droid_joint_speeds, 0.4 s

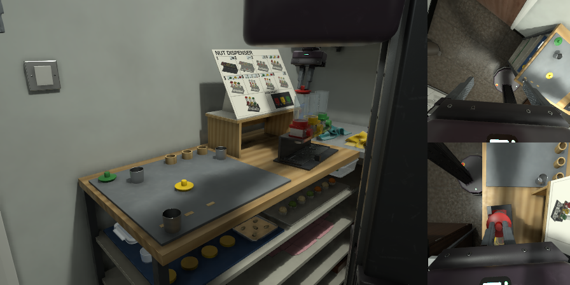R joints 60 134 -95 97 -64 31 -13, 84 -613 294, 10 23 -97, 93 -38 0, 17. L joints 127 34 -119 91 -84 30 141, 519 202 458, 0 0 -100, 0 -100 0, 110. Torso joints 940. Base. Camera 27 487 411, 33 -90 -30, -94 -34 -1

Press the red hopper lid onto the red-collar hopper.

[0.04, -0.04, -0.10, -0.01, 0.08, -0.05, 0.02, 0.92, 0.00, 0.00, 0.00, 0.00, 0.00, 0.00, 0.00, 0.00, 0.000, 0.000, 0.000, 0.000]
